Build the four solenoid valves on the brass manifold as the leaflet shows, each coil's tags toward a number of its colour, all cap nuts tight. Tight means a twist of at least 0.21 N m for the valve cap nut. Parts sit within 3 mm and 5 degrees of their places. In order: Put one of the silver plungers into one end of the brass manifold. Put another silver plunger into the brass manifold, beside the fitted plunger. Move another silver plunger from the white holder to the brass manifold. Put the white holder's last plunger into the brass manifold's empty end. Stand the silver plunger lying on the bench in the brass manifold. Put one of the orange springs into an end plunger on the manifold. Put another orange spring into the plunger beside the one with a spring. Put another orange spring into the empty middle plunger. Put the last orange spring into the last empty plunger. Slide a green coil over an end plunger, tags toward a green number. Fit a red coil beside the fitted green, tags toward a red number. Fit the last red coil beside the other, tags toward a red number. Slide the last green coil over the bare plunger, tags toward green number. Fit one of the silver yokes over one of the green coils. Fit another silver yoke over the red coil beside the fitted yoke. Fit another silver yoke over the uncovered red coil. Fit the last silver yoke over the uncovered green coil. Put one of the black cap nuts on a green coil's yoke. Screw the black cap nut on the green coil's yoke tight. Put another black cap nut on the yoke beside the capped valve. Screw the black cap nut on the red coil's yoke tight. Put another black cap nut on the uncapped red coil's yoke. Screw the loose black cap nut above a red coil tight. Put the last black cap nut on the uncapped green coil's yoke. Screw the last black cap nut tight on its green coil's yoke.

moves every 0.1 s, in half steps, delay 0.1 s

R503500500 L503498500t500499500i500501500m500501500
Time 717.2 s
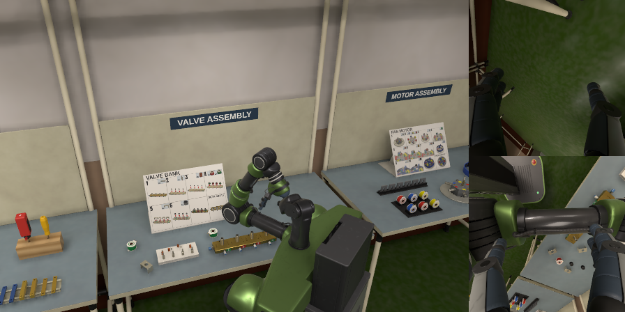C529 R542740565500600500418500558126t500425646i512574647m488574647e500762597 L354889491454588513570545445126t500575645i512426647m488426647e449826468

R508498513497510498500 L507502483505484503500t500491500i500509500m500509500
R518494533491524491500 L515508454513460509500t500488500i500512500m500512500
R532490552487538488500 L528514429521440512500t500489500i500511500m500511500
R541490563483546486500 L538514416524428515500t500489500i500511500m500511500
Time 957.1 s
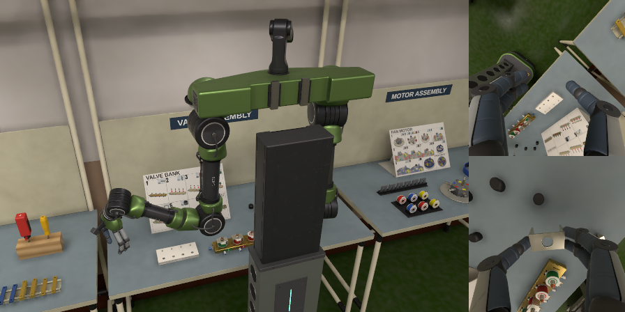C529 R561796654507599509580500441046t500469645i512532646m488532647e584727557 L388746522500600500421500561060t500539645i512462646m488462647e475728539

R399502394510424497500
R396502391508424499500
R396500391509426501500
R394498394509430501500
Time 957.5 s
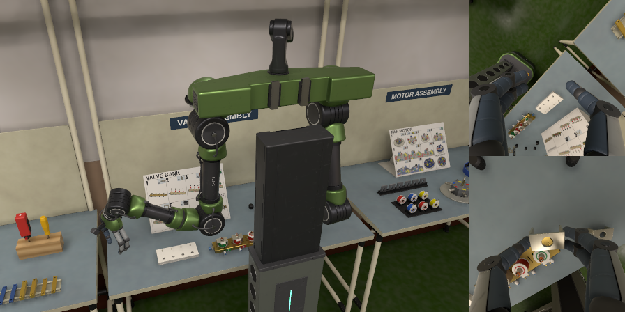C529 R540796634503598518599499488046t500469645i512532646m488532647e596723547 L388746522500600500421500561060t500539645i512462646m488462647e475728539

R396502394508436503500
R403508399508444503500
R428526419505456503500
R454538445503468502500
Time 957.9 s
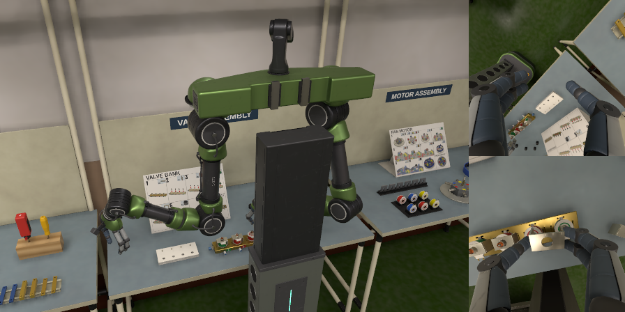C529 R525796618496597523598499520046t500469645i512532646m488532647e605723550 L388746522500600500421500561060t500539645i512462646m488462647e475728539

R477536471500482503500
R489522487
R496510495
hold
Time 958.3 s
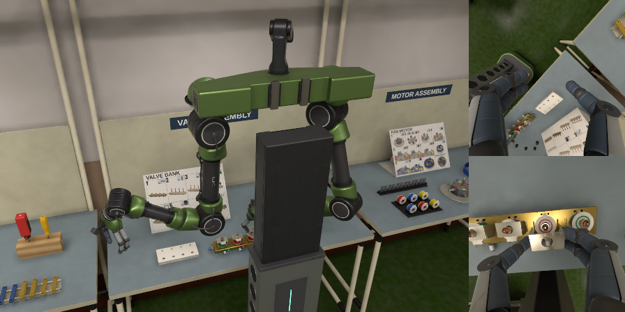C529 R520802613493597523595500531046t500469645i512532646m488532647e606723555 L388746522500600500421500561060t500539645i512462646m488462647e475728539

hold
hold
R502502501
R500506503498500499500
R498508506
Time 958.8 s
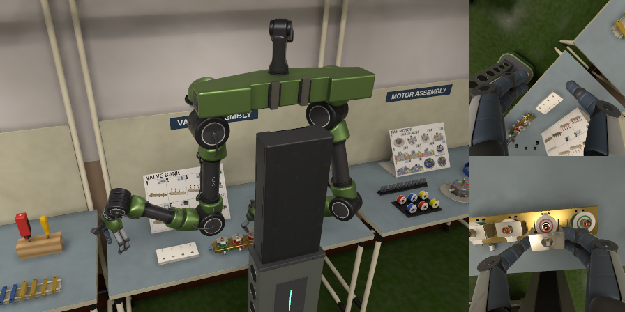C529 R520802613493597523595500531046t500469645i512532646m488532647e606723555 L388746522500600500421500561060t500539645i512462646m488462647e475728539

R497510508500500497500
R499510509500500497500
R500510507500500497500
R500510507500500497500
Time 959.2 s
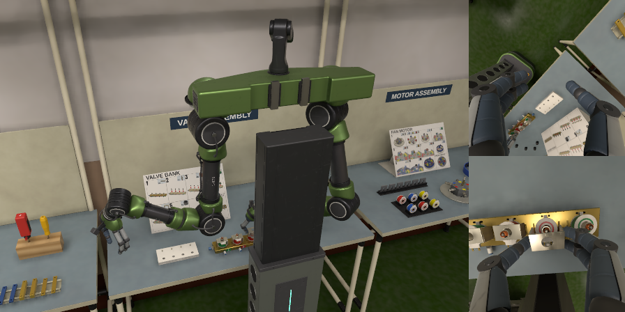C529 R519804615494597522595499531046t500469645i512532646m488532647e604724556 L388746522500600500421500561060t500539645i512462646m488462647e475728539

R498510506500500497500
R497510508500500497500
R497510508
R499512509500500497500
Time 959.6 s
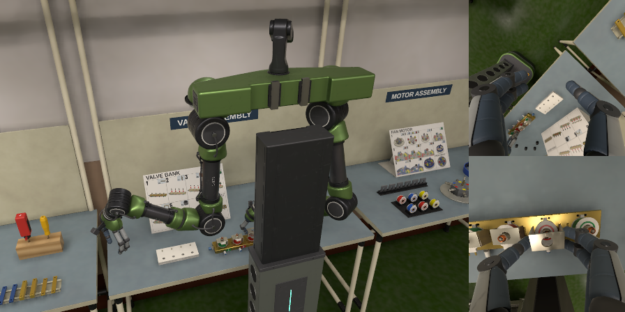C529 R519806616496597522595497531046t500469645i512532646m488532647e602725557 L388746522500600500421500561060t500539645i512462646m488462647e475728539

R500512507
R498510506500498497500
R502510501
R503510500
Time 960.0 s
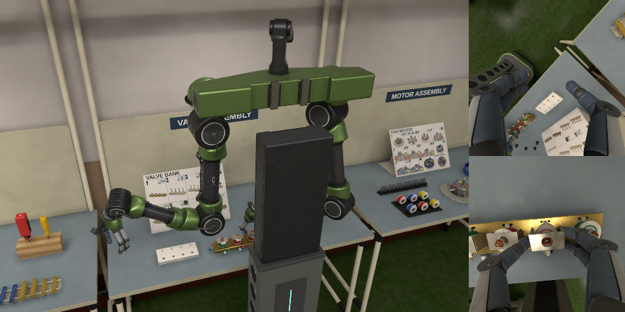C529 R518808617497598522595496532046t500469645i512532646m488532647e600725559 L388746522500600500421500561060t500539645i512462646m488462647e475728539

R504510498
R503508500
R502506501
R500504503
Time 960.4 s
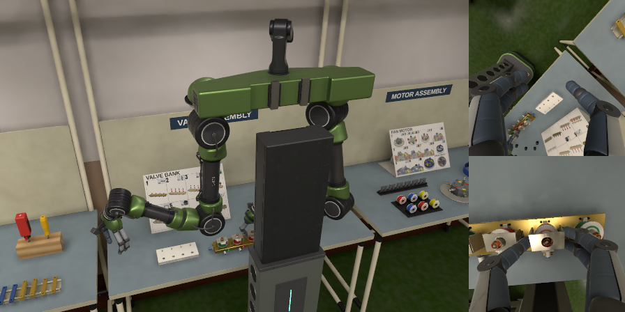C529 R519810617497598522595496532046t500469645i512532646m488532647e600725559 L388746522500600500421500561060t500539645i512462646m488462647e475728539

R498504506
R497502505497502500500
R495502504494500498500
R495500504488500496500
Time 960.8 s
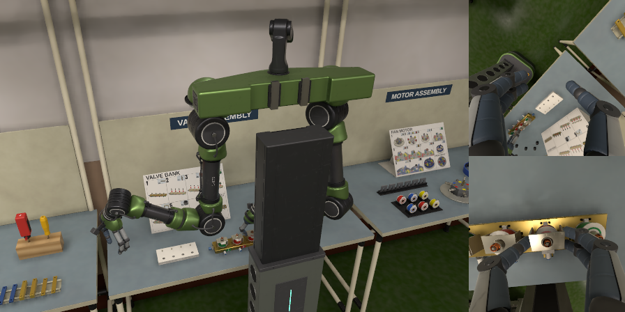C529 R518811617498598521595496531046t500469645i512532646m488532647e599726559 L388746522500600500421500561060t500539645i512462646m488462647e475728539

R497500505482500494500
R499500504477500494500
R500500503476500493500
R500502500477500494500
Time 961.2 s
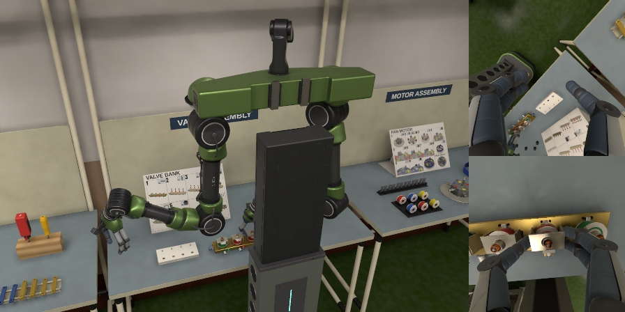C529 R518811618502600508595496532046t500469645i512532646m488532647e593727563 L388746522500600500421500561060t500539645i512462646m488462647e475728539

R500502500482500494500
R501504498486500495500
R501508498
R501508498
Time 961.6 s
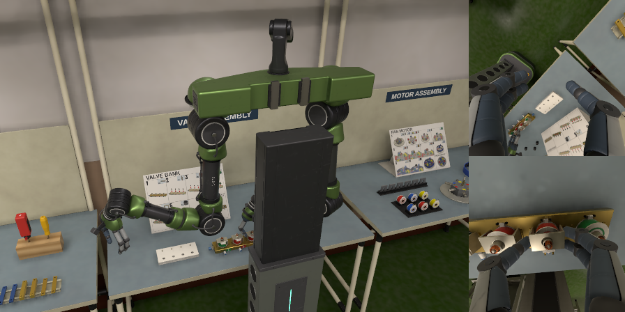C529 R518812617504600499595496532046t500469645i512532646m488532647e590728565 L388746522500600500421500561060t500539645i512462646m488462647e475728539

hold
R501502498t500524493i500478494m500478493
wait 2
Rt500512498i500489498m500488498
Rt500501500i500500501m500500501
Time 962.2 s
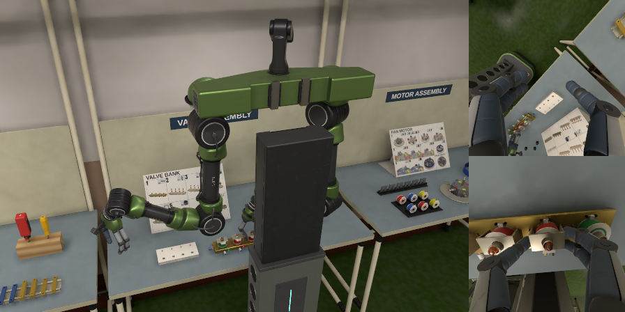C529 R518812617505600498595496532046t500469645i512532646m488532646e590728566 L388746522500600500421500561060t500539645i512462646m488462647e475728539

Rt500499500i500501500m500501500
Rt500497500i500502500m500502500
Rt500496500i500503500m500503500
Rt500495500i500505500m500505500
